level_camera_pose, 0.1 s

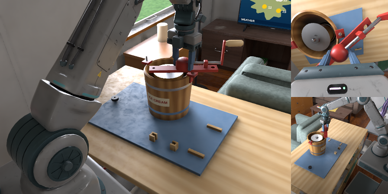R 111 432 841, -1 100 0, 73 1 -68, 53. Base. Camera 705, -3 56 83, 100 5 0
R528608460499600500573501432053 B500500500

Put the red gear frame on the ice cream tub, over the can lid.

R523601471499600501560501420043
